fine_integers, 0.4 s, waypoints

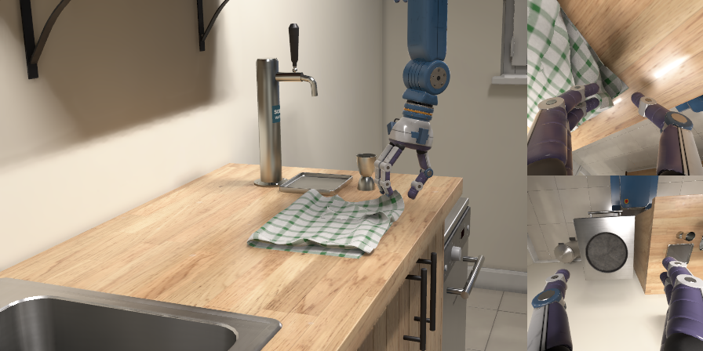R 533 -233 1334, 0 0 -100, 0 100 0, 126, tips 0 -75 146, 12 74 147, -12 74 147. L 427 276 952, 18 18 -97, -68 -69 -25, 45, tips 0 32 146, 12 -30 146, -12 -31 147. Camera 76 1709 1340, 40 -88 -23, -91 -41 -4
53263,-23341,133389,41,-31388,3,12610,0,-7488,14559,1151,7363,14674,-1151,7363,14674,42662,27630,95170,-26846,10937,-1391,4495,0,3175,14554,1151,-3009,14649,-1152,-3051,14668

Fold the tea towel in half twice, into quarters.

53260,-23339,133395,40,-31390,0,12610,0,-7487,14560,1151,7360,14675,-1152,7360,14675,42455,27450,96208,-26851,10942,-1393,4550,0,3186,14551,1151,-2993,14642,-1152,-3039,14675
